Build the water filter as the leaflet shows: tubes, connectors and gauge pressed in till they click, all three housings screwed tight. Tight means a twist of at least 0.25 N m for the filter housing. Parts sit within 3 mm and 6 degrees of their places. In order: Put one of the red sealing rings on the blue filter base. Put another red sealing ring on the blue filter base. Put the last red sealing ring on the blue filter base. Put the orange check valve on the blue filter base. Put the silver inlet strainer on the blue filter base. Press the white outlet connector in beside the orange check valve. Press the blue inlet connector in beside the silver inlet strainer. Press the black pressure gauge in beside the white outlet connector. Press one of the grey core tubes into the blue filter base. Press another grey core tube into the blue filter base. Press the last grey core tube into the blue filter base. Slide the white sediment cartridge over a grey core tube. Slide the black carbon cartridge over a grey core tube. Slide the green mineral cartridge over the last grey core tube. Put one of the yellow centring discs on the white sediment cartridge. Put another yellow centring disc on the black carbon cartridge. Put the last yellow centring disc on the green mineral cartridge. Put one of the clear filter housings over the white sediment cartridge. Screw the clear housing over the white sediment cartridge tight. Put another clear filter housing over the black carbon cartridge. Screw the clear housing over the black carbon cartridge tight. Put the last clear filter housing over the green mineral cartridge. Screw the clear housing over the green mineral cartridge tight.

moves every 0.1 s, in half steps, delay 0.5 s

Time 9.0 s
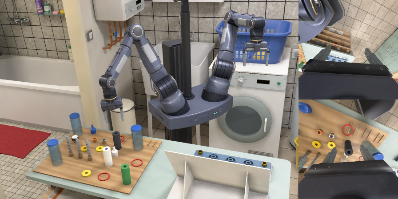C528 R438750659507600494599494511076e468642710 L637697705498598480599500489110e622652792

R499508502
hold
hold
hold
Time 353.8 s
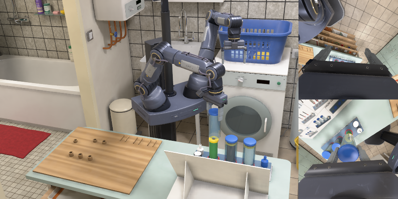C528 R564714601500600500440500580057e507649655 L610697718498598480599500489110e594652806

R494498501
R493500500
hold
R496498502
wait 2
R498504503
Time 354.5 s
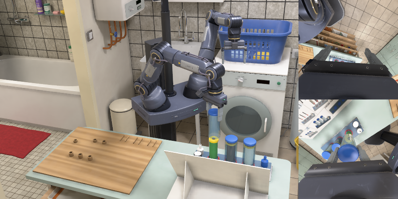C528 R563714601500600500440500580057e507649655 L610697718498598480599500489110e594652806

R497510508
R497514508
R498514503
R497510501
hold
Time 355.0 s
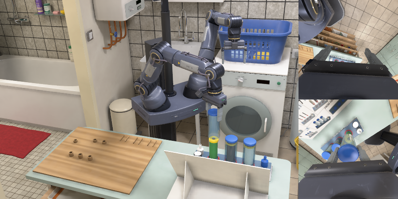C528 R563714601500600500440500580057e506649655 L610697718498598480599500489110e594652806

hold
hold
R498506503
R498514503500498500500
